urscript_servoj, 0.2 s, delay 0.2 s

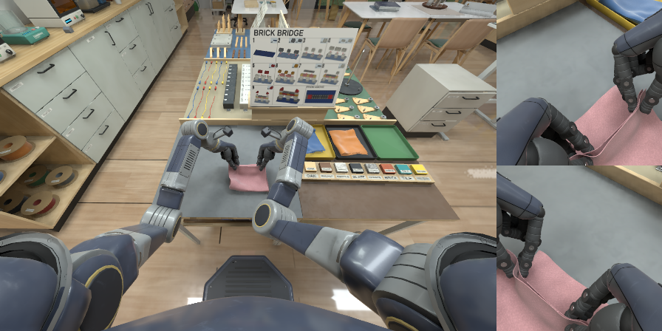R joints -37 47 57 72 -10 -98 -20, 519 -52 59, -47 31 -83, 87 33 -37, 0, tips 15 36 126, 23 49 125, 7 50 127, -10 42 56, -22 42 51. L joints 10 37 -24 72 40 -90 9, 519 56 61, -47 -33 -82, -87 35 36, 0, tips 15 -38 125, 24 -49 125, 2 -46 125, -10 -43 56, -22 -42 51. Torso joints 533. Base. Head 0 54. Camera 107 1 644, 58 0 -81, 0 -100 0
servoj([-0.6445, 0.8243, 0.9996, 1.2552, -0.1772, -1.7046, -0.3514]) # right
rq_move(255) # right
set_thumb([0.015, 0.036, 0.126]) # right
set_index([0.023, 0.049, 0.125]) # right
set_middle([0.007, 0.050, 0.127]) # right
set_ring([-0.010, 0.042, 0.056]) # right
set_little([-0.022, 0.042, 0.051]) # right
servoj([0.1759, 0.6528, -0.4147, 1.2509, 0.6978, -1.5692, 0.1631]) # left
rq_move(255) # left
set_thumb([0.015, -0.038, 0.125]) # left
set_index([0.024, -0.049, 0.125]) # left
set_middle([0.002, -0.046, 0.125]) # left
set_ring([-0.010, -0.043, 0.056]) # left
set_little([-0.022, -0.042, 0.051]) # left
set_torso([0.533])
set_base([0.000, 0.000, 0.0000])
set_head([0.0013, 0.9492])

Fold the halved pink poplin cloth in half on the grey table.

servoj([-0.5427, 0.8846, 0.9793, 1.0614, -0.2055, -1.6711, -0.3457]) # right
set_thumb([0.017, 0.058, 0.118]) # right
set_index([0.021, 0.040, 0.122]) # right
set_middle([0.005, 0.039, 0.121]) # right
set_ring([-0.010, 0.043, 0.056]) # right
set_little([-0.021, 0.041, 0.051]) # right
servoj([0.1421, 0.7307, -0.4044, 1.0697, 0.7263, -1.5514, 0.1368]) # left
set_thumb([0.017, -0.056, 0.118]) # left
set_index([0.021, -0.040, 0.122]) # left
set_middle([0.005, -0.039, 0.121]) # left
set_ring([-0.010, -0.044, 0.055]) # left
set_little([-0.021, -0.041, 0.051]) # left
set_base([0.000, 0.000, 0.0001])
